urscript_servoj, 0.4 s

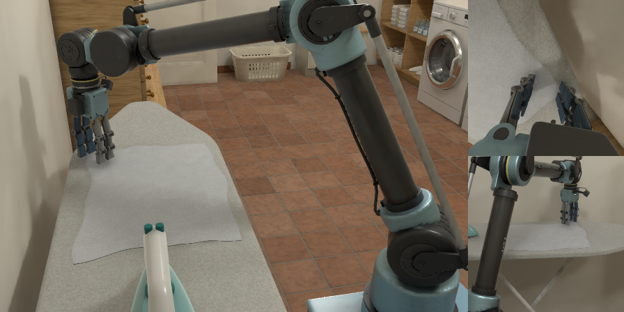R joints -60 28 102 -1 90 -76, 642 663 909, 0 0 -100, 70 72 0, 53. Camera -471 543 1409, 88 -18 -44, -20 -98 0
servoj([-1.0495, 0.4851, 1.7782, -0.0157, 1.5636, -1.3224])
rq_move(142)

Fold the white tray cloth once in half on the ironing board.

servoj([-1.0497, 0.4913, 1.7999, -0.0159, 1.5642, -1.3221])
